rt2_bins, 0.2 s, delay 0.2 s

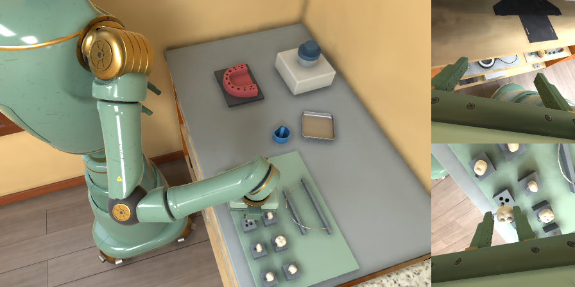R 69 -575 980, 0 0 -100, 62 -79 0, 33. L 267 32 804, 32 -69 -65, -86 -50 11, 110. Base. Camera -229 -713 1787, 42 36 -83, 64 -77 -1

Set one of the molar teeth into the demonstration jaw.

0 132 130 129 128 128 127 190 128 128 128 128 128 128 0 128 128 128
